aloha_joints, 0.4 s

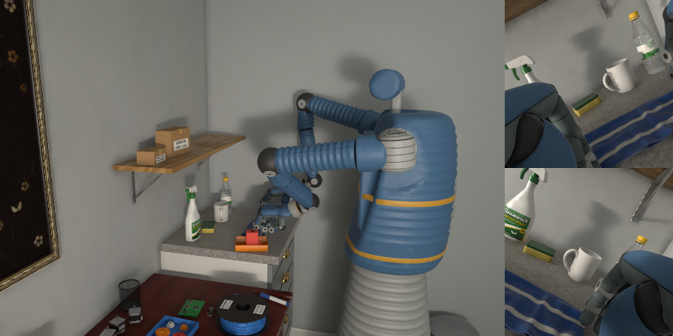R joints 111 19 -10 122 -26 71 3, 613 -382 907, 37 11 -92, 93 0 37, 28, tips 27 48 199, 37 102 200, 7 102 200, -22 102 194. L joints 84 -5 52 103 19 87 -44, 589 -150 892, 38 -11 -92, -93 0 -38, 0, tips 37 -70 129, 33 -67 194, 11 -70 120, -18 -65 107. Torso joints 408. Camera 128 1709 1637, 26 -94 -21, -96 -27 0
[1.469, -0.081, 0.910, 1.804, 0.323, 1.527, -0.776, 0.00, 0.037, -0.070, 0.129, 0.033, -0.067, 0.194, 0.011, -0.070, 0.120, -0.018, -0.065, 0.107, 1.943, 0.332, -0.167, 2.126, -0.450, 1.234, 0.056, 0.18, 0.027, 0.048, 0.199, 0.037, 0.102, 0.200, 0.007, 0.102, 0.200, -0.022, 0.102, 0.194, 0.408]

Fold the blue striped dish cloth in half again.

[1.497, -0.074, 0.926, 1.835, 0.345, 1.537, -0.784, 0.00, 0.037, -0.070, 0.128, 0.033, -0.071, 0.196, 0.010, -0.070, 0.119, -0.019, -0.064, 0.107, 1.941, 0.339, -0.173, 2.119, -0.461, 1.233, 0.061, 0.19, 0.027, 0.047, 0.198, 0.037, 0.102, 0.200, 0.007, 0.102, 0.200, -0.022, 0.102, 0.194, 0.408]
